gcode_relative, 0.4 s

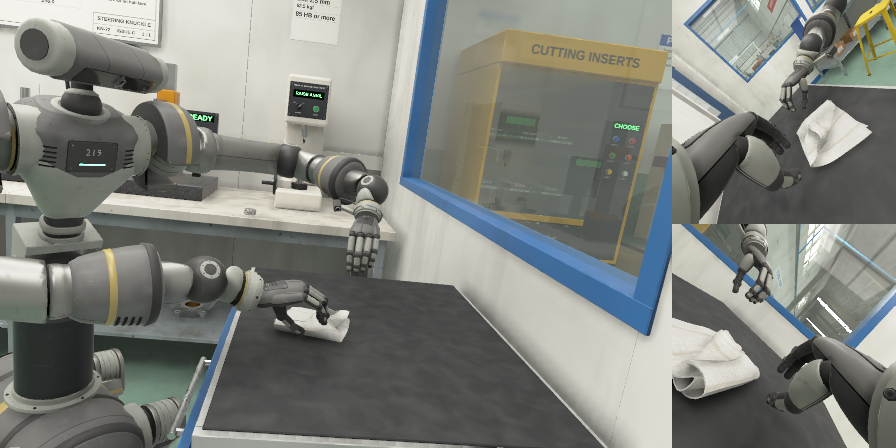R 625 199 50, 30 52 -80, 40 69 60, 27, tips 13 19 105, 17 59 105, 3 59 105, -10 60 102, -23 61 91. L 561 388 106, 13 -20 -97, -52 82 -24, 28, tips 13 -19 104, 18 -60 105, 3 -60 105, -10 -60 102, -23 -61 92. Camera 1139 -380 383, -63 75 -20, 75 65 12

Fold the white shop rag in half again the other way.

T1 G91 G1 X0.0 Y0.0 Z0.0 A0.0 B0.0 C0.0 S27.2
T2 G91 G1 X7.2 Y-17.4 Z1.4 A1.6 B4.6 C11.8 S28.5
